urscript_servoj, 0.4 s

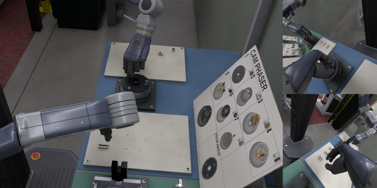R joints 67 68 -92 90 105 -87 -89, 388 -237 114, 1 0 -100, -34 94 0, 10, tips 15 35 125, 23 59 125, 6 60 125, -10 40 66, -21 39 60. L joints 41 65 -94 81 101 -71 -77, 432 89 71, 1 0 -100, 35 94 0, 0, tips 16 -40 124, 24 -54 125, 5 -55 125, -10 -42 57, -22 -42 52. Torso joints 705. Base. Camera 487 -793 802, -1 73 -69, 100 6 4
servoj([1.1763, 1.1792, -1.5978, 1.5689, 1.8249, -1.5108, -1.5469]) # right
rq_move(229) # right
set_thumb([0.015, 0.035, 0.125]) # right
set_index([0.023, 0.059, 0.125]) # right
set_middle([0.006, 0.060, 0.125]) # right
set_ring([-0.010, 0.040, 0.066]) # right
set_little([-0.021, 0.039, 0.060]) # right
servoj([0.7177, 1.1290, -1.6333, 1.4091, 1.7702, -1.2391, -1.3458]) # left
rq_move(255) # left
set_thumb([0.016, -0.040, 0.124]) # left
set_index([0.024, -0.054, 0.125]) # left
set_middle([0.005, -0.055, 0.125]) # left
set_ring([-0.010, -0.042, 0.057]) # left
set_little([-0.022, -0.042, 0.052]) # left
set_torso([0.705])
set_base([0.000, 0.000, 0.0000])

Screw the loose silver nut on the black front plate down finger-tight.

servoj([1.1784, 1.1812, -1.5960, 1.5728, 1.8271, -1.5125, -1.5446]) # right
rq_move(227) # right
set_ring([-0.010, 0.040, 0.065]) # right
servoj([0.3416, 1.2518, -1.6612, 1.0593, 1.8889, -1.6653, -2.1202]) # left
set_thumb([0.014, -0.055, 0.118]) # left
set_index([0.022, -0.047, 0.122]) # left
set_middle([0.005, -0.048, 0.122]) # left
set_ring([-0.010, -0.043, 0.055]) # left
set_little([-0.021, -0.041, 0.052]) # left
set_torso([0.704])
set_base([0.000, 0.000, 0.0001])
